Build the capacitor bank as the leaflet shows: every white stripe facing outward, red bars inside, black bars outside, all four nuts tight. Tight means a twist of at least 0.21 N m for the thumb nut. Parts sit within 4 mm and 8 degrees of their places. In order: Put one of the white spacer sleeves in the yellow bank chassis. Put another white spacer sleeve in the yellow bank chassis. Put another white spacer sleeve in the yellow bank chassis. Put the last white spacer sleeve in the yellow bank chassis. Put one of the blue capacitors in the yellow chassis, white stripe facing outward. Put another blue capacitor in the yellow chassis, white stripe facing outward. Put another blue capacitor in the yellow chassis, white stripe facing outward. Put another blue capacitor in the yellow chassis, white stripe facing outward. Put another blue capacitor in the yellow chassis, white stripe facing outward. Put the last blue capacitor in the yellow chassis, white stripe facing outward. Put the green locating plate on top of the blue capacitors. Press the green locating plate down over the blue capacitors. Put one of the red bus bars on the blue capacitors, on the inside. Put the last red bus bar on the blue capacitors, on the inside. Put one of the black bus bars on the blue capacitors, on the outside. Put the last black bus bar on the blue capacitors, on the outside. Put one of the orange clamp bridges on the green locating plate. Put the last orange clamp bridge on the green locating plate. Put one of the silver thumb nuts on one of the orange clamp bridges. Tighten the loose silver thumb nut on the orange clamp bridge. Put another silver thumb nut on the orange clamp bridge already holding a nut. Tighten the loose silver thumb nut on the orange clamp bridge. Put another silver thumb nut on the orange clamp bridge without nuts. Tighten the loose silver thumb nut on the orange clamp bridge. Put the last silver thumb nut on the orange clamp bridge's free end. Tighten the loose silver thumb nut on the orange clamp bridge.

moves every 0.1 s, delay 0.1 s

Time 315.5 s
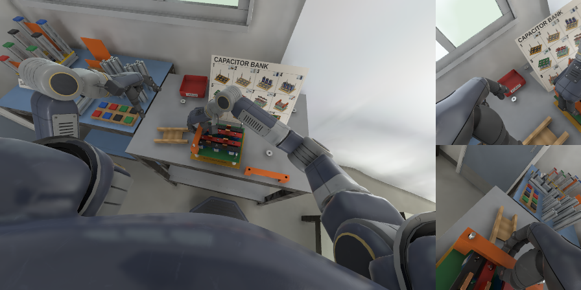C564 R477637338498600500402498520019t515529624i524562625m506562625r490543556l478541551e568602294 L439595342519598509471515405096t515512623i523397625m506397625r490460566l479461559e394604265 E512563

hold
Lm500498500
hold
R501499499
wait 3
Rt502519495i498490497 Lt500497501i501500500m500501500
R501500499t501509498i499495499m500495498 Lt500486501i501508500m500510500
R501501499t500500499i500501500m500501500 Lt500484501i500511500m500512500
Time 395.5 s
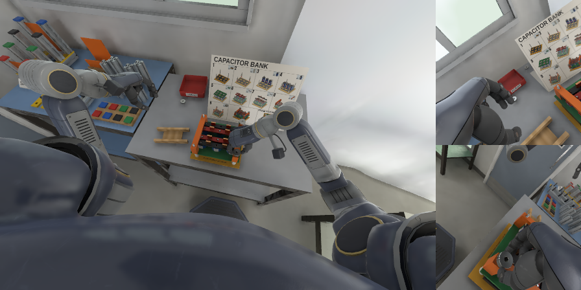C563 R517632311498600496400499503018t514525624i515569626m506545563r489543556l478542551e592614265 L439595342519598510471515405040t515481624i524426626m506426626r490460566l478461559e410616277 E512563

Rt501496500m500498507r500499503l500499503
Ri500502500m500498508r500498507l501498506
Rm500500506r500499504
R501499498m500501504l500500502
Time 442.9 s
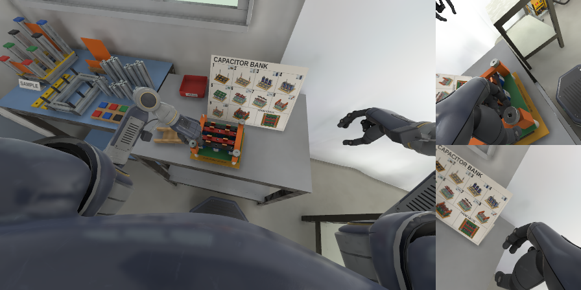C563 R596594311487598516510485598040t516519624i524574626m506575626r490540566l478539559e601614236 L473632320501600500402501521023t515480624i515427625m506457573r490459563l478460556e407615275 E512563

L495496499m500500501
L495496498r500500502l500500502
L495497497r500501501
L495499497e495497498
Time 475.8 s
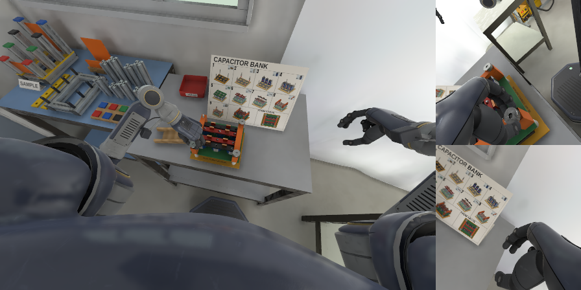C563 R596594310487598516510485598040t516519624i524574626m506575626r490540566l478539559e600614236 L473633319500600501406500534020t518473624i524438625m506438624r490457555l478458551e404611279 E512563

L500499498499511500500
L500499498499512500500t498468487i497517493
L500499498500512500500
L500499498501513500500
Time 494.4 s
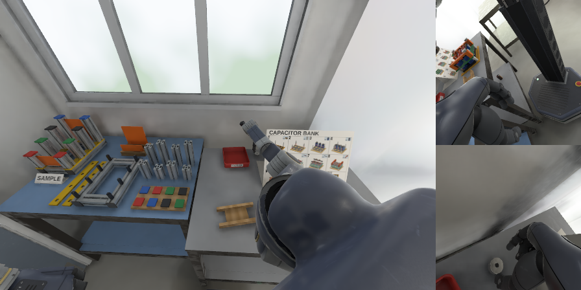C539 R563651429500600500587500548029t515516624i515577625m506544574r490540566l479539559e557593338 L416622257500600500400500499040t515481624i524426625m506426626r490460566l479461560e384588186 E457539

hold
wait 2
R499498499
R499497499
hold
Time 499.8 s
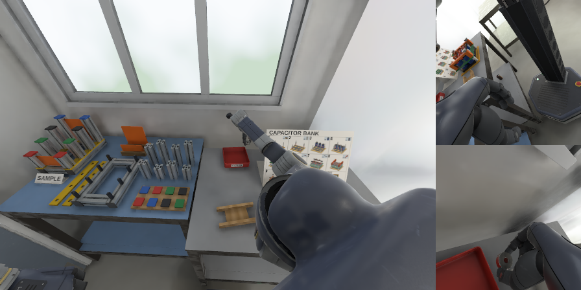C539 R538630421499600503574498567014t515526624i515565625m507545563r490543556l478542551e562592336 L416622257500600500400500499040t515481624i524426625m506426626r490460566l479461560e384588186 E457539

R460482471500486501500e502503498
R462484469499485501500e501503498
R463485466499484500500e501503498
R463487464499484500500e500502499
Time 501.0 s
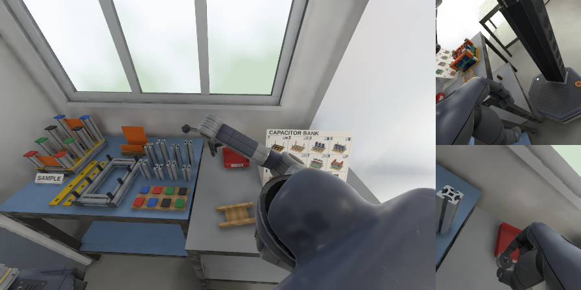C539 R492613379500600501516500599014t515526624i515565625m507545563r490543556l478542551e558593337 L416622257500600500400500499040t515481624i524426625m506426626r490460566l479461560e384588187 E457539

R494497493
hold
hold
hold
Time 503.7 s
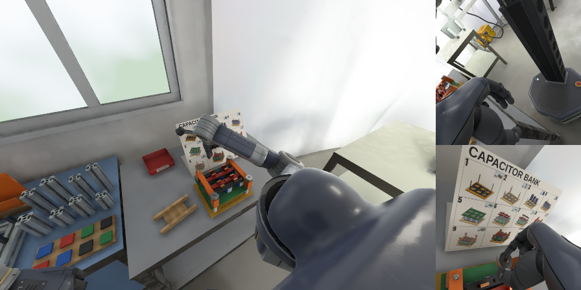C539 R489612376500600499512501599014t515526624i515565625m507545563r490543556l478542551e557594337 L416622257499600500400499499040t515481624i524426625m506426626r490460566l479461560e384588187 E457539

hold
hold
hold
hold
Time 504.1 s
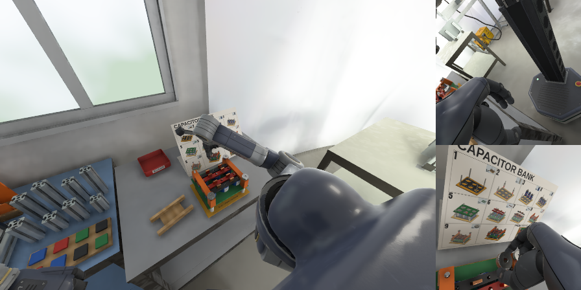C539 R489612376500600499512501599014t515526624i515565625m507545563r490543556l478542551e557594337 L416623257500600500400500499040t515481624i524426625m506426626r490460566l479461560e384588186 E457539

hold
hold
hold
hold
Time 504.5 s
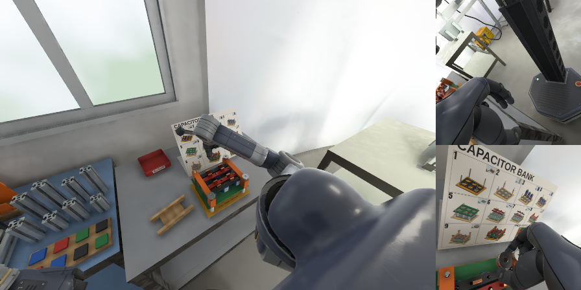C539 R489612376500600500512500599014t515526624i515565625m507545563r490543556l478542551e557594338 L416622257500600500400500499040t515481624i524426625m506426626r490460566l479461560e384588187 E457539

E500506
E500523
E500543
E500550
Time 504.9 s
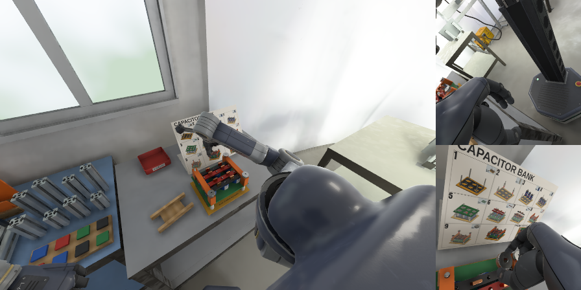C544 R489611377500600500512500599014t515526624i515565625m507545563r490543556l478542551e557592339 L416621258500600500400500498040t515481624i524426625m506426626r490460566l479461560e384586187 E457543

E500538
hold
hold
hold
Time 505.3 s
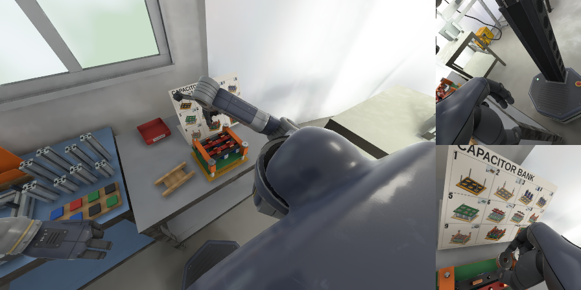C551 R489608379500600500512500599014t515526624i515565625m507545563r490543556l478542551e557590340 L416619259500600500400500498040t515481624i524426625m506426626r490460566l479461560e384584189 E457551

hold
hold
hold
R492503495500498501500
R481508490500496501500
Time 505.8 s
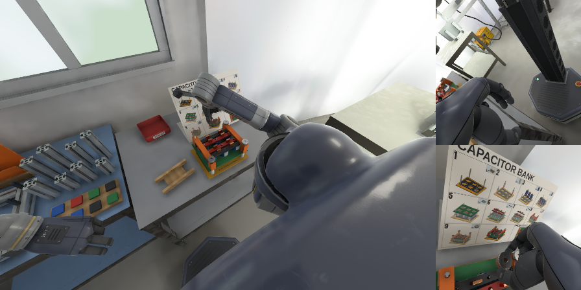C551 R488609378499600499510501599014t515526624i515565625m507545563r490543556l478542551e556590340 L416618259500600500400500498040t515481624i524426625m506426626r490460566l479461560e384584189 E457551

R470514484500493502500
R463517480500491502500e481508503
R467515482500492502500e482506503
R475511487500494502500e486505502
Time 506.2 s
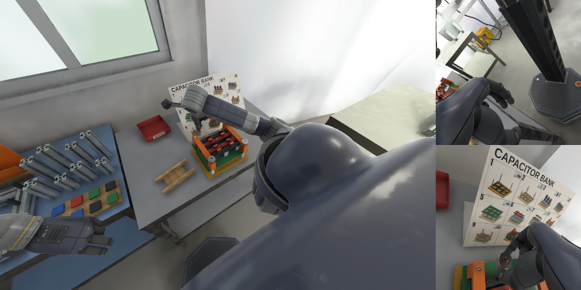C551 R474616371497600499499501600014t515526624i515565625m507545563r490543556l478542551e549593341 L416619259500600500400500498040t515481624i524426625m506426626r490460566l479461560e384584189 E457551

R487506493
hold
R501500499
hold
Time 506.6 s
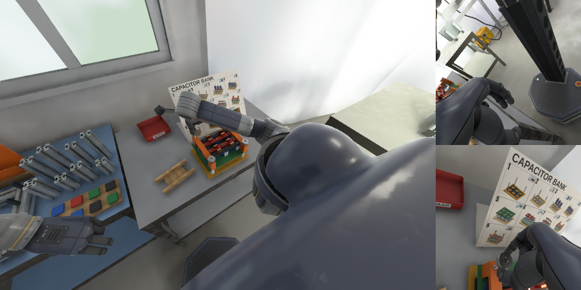C551 R470617369496600499497501600014t515526624i515565625m507545563r490543556l478542551e547594341 L416618259500600500400500498040t515481624i524426625m506426626r490460566l479461560e384584189 E457551

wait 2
R501500499
R502502499
R502504499
R502505499
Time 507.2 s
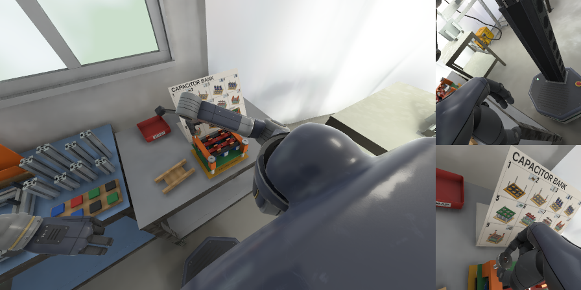C551 R470619369496600499497501600014t515526624i515565625m507545563r490543556l478542551e547595341 L416618259500600500400500498040t515481624i524426625m506426626r490460566l479461560e384584189 E457551

R502505499501500501500t500514496r500500499
R502505499
R502505499
R502504499
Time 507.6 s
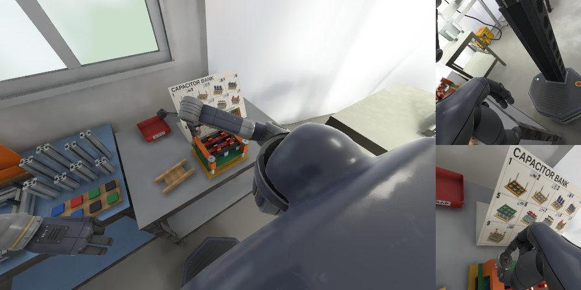C551 R471621369495600500497500600014t514526624i515565625m507545563r490543556l478542551e549597339 L416618259500600500400500498040t515481624i524426625m506426626r490460566l479461560e384584189 E457551

R501504499
R501504499
R501505499t502514497
R502504499
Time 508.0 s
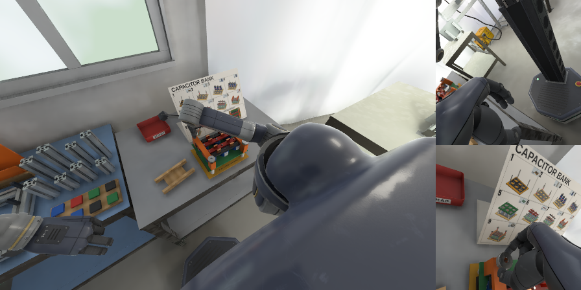C551 R471623369495600500496500600014t514526624i515565625m507545563r490543556l478542551e549598338 L416618259500600500400500498040t515481624i524426625m506426626r490460566l479461560e384584189 E457551

R502504498
R501504499
R500504499
R501502499
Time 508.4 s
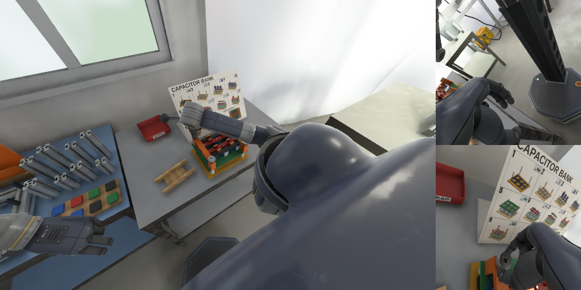C551 R471625369495600500497500600014t515526624i515565625m507545563r490543556l478542551e550599338 L416618259500600500400500498040t515481624i524426625m506426626r490460566l479461560e384584189 E457551

R501501499
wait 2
R501499500
hold
R501500499
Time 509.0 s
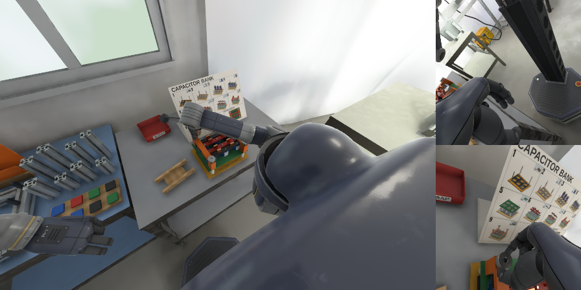C551 R471625369495600500497500600014t515526624i515565625m507545563r490543556l478542551e550599338 L416618259500600500400500498040t515481624i524426625m506426626r490460566l479461560e384584189 E457551

hold
R501499499
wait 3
Rt502513497i502489497
R501501500t501505499i501495499
R501502500t500499500i500501500
Rt500498500i500502500
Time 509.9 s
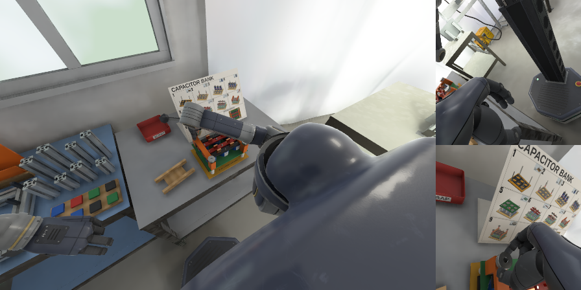C551 R471625369495600500497500600015t515525624i516565625m507545563r490543556l478542551e550599338 L416618259500600500400500498040t515481624i524426625m506426626r490460566l479461560e384584189 E457551

Rt500497500i500503500
Rt500496500i500504500
Rt500495500i500506500m500499504r500499504l500499503
Rt500497500m500499506
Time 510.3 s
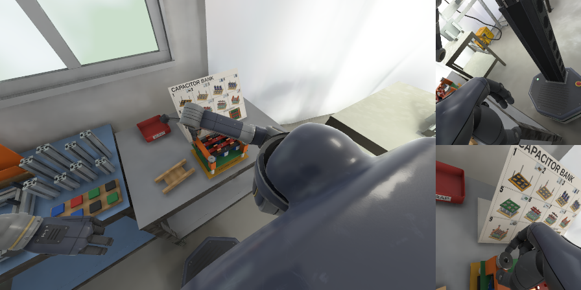C551 R471626369495600500497500600022t515521624i515570625m507545563r490542556l478542551e550599337 L416618259500600500400500498040t515481624i524426625m506426626r490460566l479461560e384584189 E457551

Rt500499500m500500507r500498507l501498506
Ri500502500m500500506l500499503
Rm500500505r500500504l501498503
R500498497500500499500m500499504r500500502l501499503
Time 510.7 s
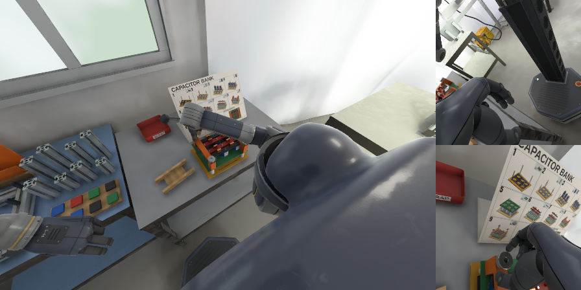C551 R471626369495600500497500600024t515520624i515574625m507544572r490541563l478540556e550599337 L416618259500600500400500498040t515481624i524426625m506426626r490460566l479461560e384584189 E457551

R500497496500500498500r500500502
R500496495500500497500l500500502
R500496495500500497500r500500502
R500497495l500500501
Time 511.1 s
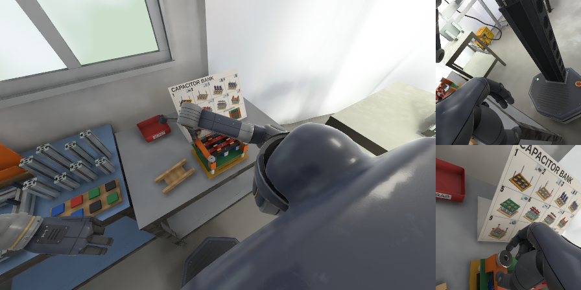C551 R471624368499600500497500600024t515520624i515574625m507543574r490541565l479539559e548598339 L416618259500600500400500498040t515481624i524426625m506426626r490460566l479461560e384584189 E457551

R503499495500500499500
R505499494
R505499494
R505500494i499497500
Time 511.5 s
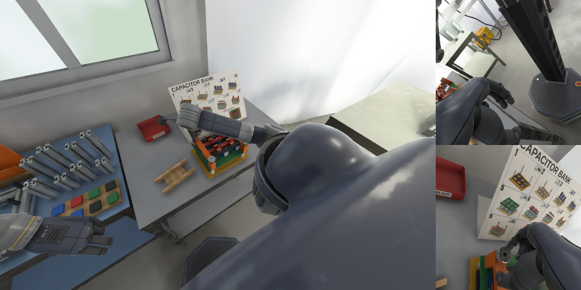C551 R472624366500600500497500600026t515520624i515578625m507543574r490541566l479539560e548598338 L416618259500600500400500498040t515481624i524426625m506426626r490460566l479461560e384584189 E457551

R505500494i499495500
R505500494i500493500
R505500494
R504500493i501491499
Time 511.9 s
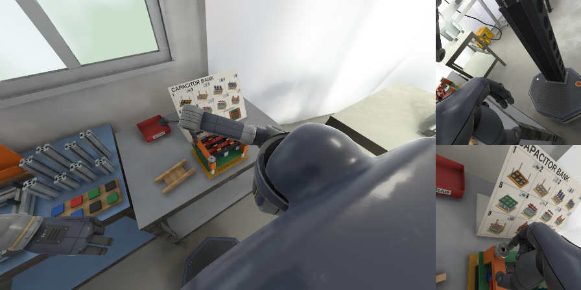C551 R474624364500600500497500600026t515520624i514578626m507543574r490541566l479539560e550599337 L416618259500600500400500498040t515481624i524426625m506426626r490460566l479461560e384584189 E457551

R502499492i501491499
R501499492i501491499
R500499492
R498499492i502492499
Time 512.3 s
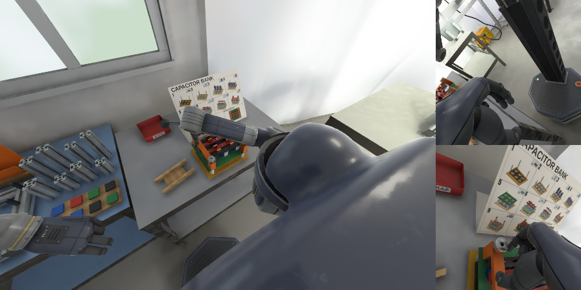C551 R475624362500600500497500600024t515520624i514573625m507543574r490541566l479539560e550600337 L416618259500600500400500498040t515481624i524426625m506426626r490460566l479461560e384584189 E457551

R496499492
R495499493
R494499494i501497499
R493500495i501500500e495497504
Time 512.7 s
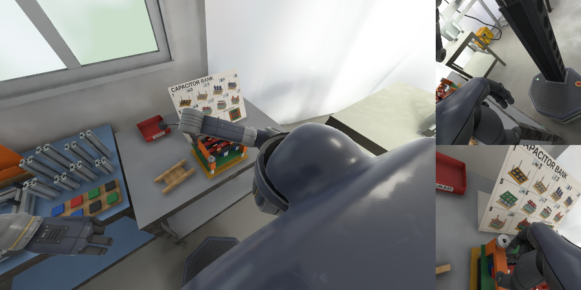C551 R474624360500600500497500600020t515520624i515567624m507543574r490541566l479539560e548600337 L416618259500600500400500498040t515481624i524426625m506426626r490460566l479461560e384584189 E457551

R492500497i501502500
R492500499i501504501
R493500500i501506501
R493500501i500509502
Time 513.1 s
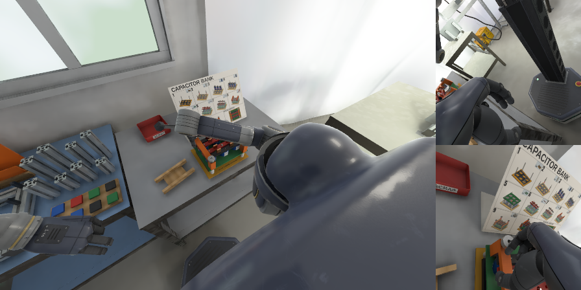C551 R471624359500600500497500600019t515520624i516566624m507543574r490541566l479539560e546599339 L416618259500600500400500498040t515481624i524426625m506426626r490460566l479461560e384584189 E457551

R494501503i500510502
R494501503i499512502
R495501504i499513502
R496501505i499515502
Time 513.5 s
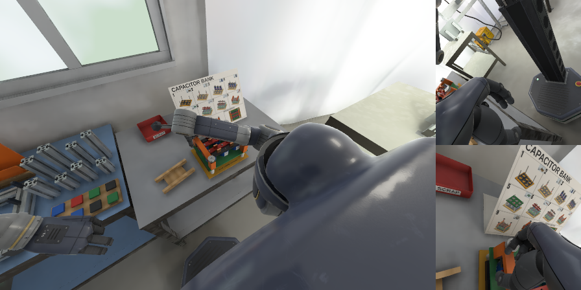C551 R469624360500600500496500600020t515520624i516566624m507543574r490541566l479539560e544599340 L416618260500600500400500498040t515481624i524426625m506426626r490460566l479461560e384584190 E457551

R497501506i499516501
R498501507i498517501
R500500508i498517501
R502500508i497514500
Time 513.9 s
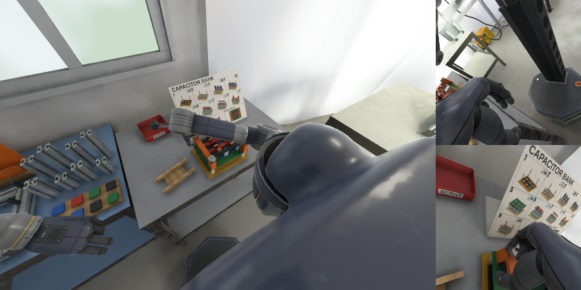C551 R467624361500600500496500600026t515520624i516579626m507543574r490541566l479539560e543599340 L416618259500600500400500498040t515481624i524426625m506426626r490460566l479461560e385584189 E457551

R503500507i497509500
R504500506i497503500
R503500505i498498500
R503500504i500495500
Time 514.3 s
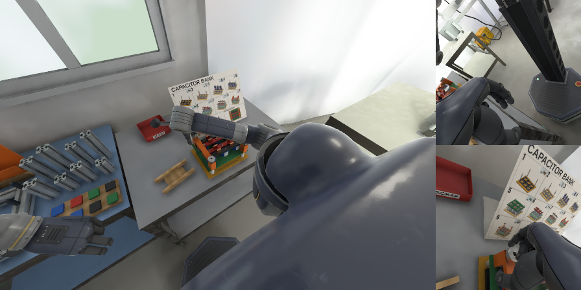C551 R467624364500600500496500600029t515520624i513585626m507543574r490541566l479539560e543598340 L416618259500600500400500498040t515481624i524426625m506426626r490460566l479461560e384584189 E457551

R505499504i500493500
R506499503i501493500
R506499501i501492499
R506499500i501493499
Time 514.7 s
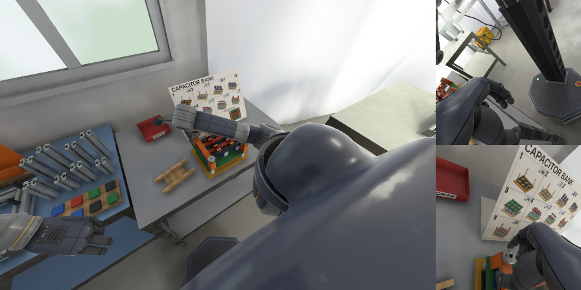C551 R469624365500600500496500600027t515520624i514579626m507543574r490541566l479539560e545598339 L416618259500600500400500498040t515481624i524426625m506426626r490460566l479461560e384584189 E457551

R507499499i501492499
R508499498i500492499
R507500497i500491499
R507500496
